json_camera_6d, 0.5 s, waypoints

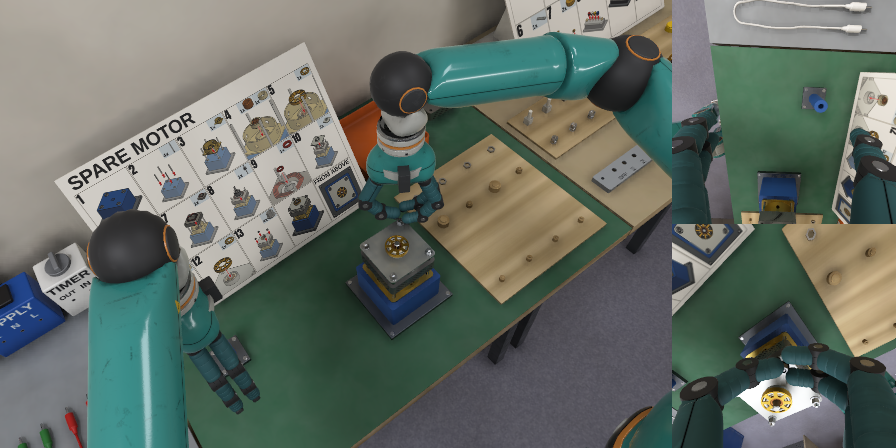R 96 -11 783, 9 63 77, 100 -8 -5, 0, tips 0 -9 130, 12 6 130, -12 9 131. L -149 154 652, 11 56 82, -56 -65 52, 126, tips 0 76 146, 12 -74 147, -12 -74 147. Base. Camera 778, -11 -56 -82
{"right": {"position": [0.096, -0.011, 0.783], "rotation": [-0.031, -0.768, 0.639, 0.995, -0.081, -0.050], "gripper": 0.000, "thumb": [0.000, -0.009, 0.130], "index": [0.012, 0.006, 0.130], "middle": [-0.012, 0.009, 0.131]}, "left": {"position": [-0.149, 0.154, 0.652], "rotation": [-0.819, 0.520, -0.242, -0.562, -0.645, 0.517], "gripper": 0.126, "thumb": [0.000, 0.076, 0.146], "index": [0.012, -0.074, 0.147], "middle": [-0.012, -0.074, 0.147]}, "base": [0.000, 0.000, 0.000]}

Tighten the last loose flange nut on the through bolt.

{"right": {"position": [0.099, -0.009, 0.782], "rotation": [0.565, -0.666, 0.487, 0.820, 0.389, -0.420], "gripper": 0.000, "thumb": [0.000, -0.006, 0.127], "index": [0.012, 0.005, 0.129], "middle": [-0.012, 0.005, 0.129]}, "left": {"position": [-0.149, 0.154, 0.652], "rotation": [-0.819, 0.520, -0.242, -0.562, -0.645, 0.517], "gripper": 0.126, "thumb": [0.000, 0.076, 0.146], "index": [0.012, -0.074, 0.147], "middle": [-0.012, -0.074, 0.147]}, "base": [0.000, 0.000, 0.000]}
